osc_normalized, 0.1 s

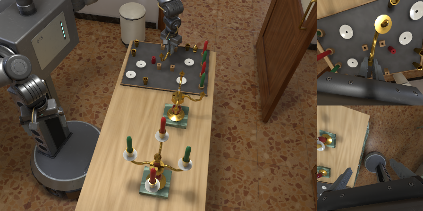R 360 -359 1241, 0 0 -100, -72 -70 0, 110. L 498 486 970, 0 4 -100, -98 19 0, 13. Base. Camera 951 -783 2200, -23 57 -79, 91 41 4

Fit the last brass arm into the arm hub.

[0.000, 0.000, 0.000, 0.000, 0.000, 0.000, -1.00, 0.035, -0.118, 0.045, -0.006, 0.005, -0.114, 0.99, 0.000, 0.000, 0.000]
